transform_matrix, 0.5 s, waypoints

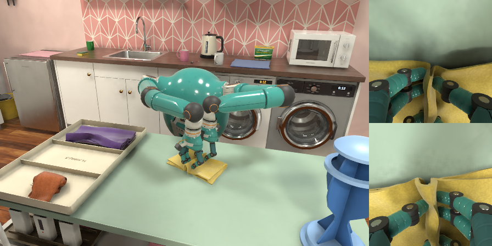R 554 137 819, -8 -4 -100, -46 -88 7, 6, tips 0 -10 142, 12 12 144, -12 14 144. L 484 170 820, 1 -9 -100, 48 87 -7, 5, tips 0 10 142, 12 -13 145, -12 -12 144. Base. Camera 1433 367 1408, -88 -26 -41, -29 96 1
right matrix: 0.882 -0.465 -0.079 0.554 -0.469 -0.883 -0.038 0.137 -0.052 0.071 -0.996 0.819; gripper: 0.006; thumb: 0.000 -0.010 0.142; index: 0.012 0.012 0.144; middle: -0.012 0.014 0.144
left matrix: -0.878 0.479 0.013 0.484 0.476 0.875 -0.091 0.170 -0.055 -0.073 -0.996 0.820; gripper: 0.005; thumb: 0.000 0.010 0.142; index: 0.012 -0.013 0.145; middle: -0.012 -0.012 0.144
base: 0.000 0.000 0.000

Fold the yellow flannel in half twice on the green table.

right matrix: 0.883 -0.463 -0.083 0.556 -0.467 -0.883 -0.045 0.139 -0.052 0.079 -0.996 0.816; gripper: 0.000; thumb: 0.000 0.008 0.133; index: 0.012 -0.003 0.138; middle: -0.012 -0.003 0.138
left matrix: -0.878 0.479 0.007 0.486 0.476 0.874 -0.096 0.175 -0.052 -0.081 -0.995 0.817; gripper: 0.000; thumb: 0.000 -0.007 0.133; index: 0.012 0.003 0.138; middle: -0.012 0.005 0.138
